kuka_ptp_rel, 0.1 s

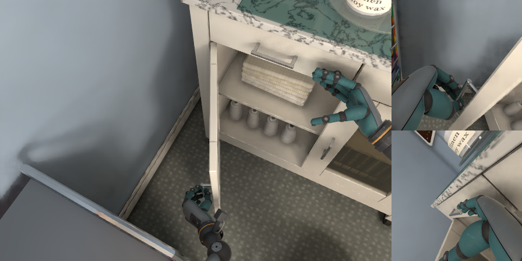R joints 44 13 -18 119 -159 60 -82, 536 -17 837, 46 89 0, 88 -45 12, 96, tips 15 -12 123, 21 106 124, 4 106 125, -13 107 122, -28 104 102. L joints 27 66 -59 108 -11 -44 157, 519 273 469, 67 -47 -58, -58 -82 0, 3, tips 14 -39 123, 21 -56 125, 4 -59 126, -12 -51 122, -28 -53 109. Torso joints 330. Camera 237 297 1475, 43 -5 -90, -29 -95 -8

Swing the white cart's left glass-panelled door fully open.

L: GRIP(0.0)
